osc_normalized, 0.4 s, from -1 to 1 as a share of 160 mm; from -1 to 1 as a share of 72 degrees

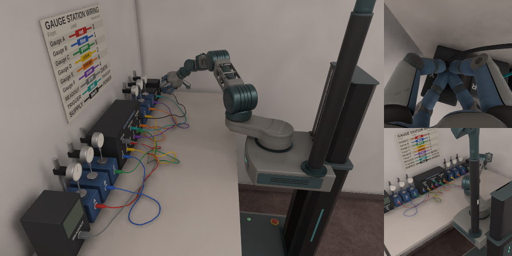R 661 -544 920, 73 -19 -66, 48 82 30, 7, tips 0 -17 155, 16 0 155, 0 9 152, -10 0 152. Base. Camera 287 956 1566, 11 -85 -52, -99 -13 0

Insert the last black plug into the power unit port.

[0.030, -0.002, -0.002, 0.000, 0.000, 0.000, 1.00, 0.000, 0.000, 0.000, 0.000, 0.000, 0.000, 0.000, 0.000, 0.000, 0.000, 0.000, 0.000, 0.000, 0.000, 0.000]
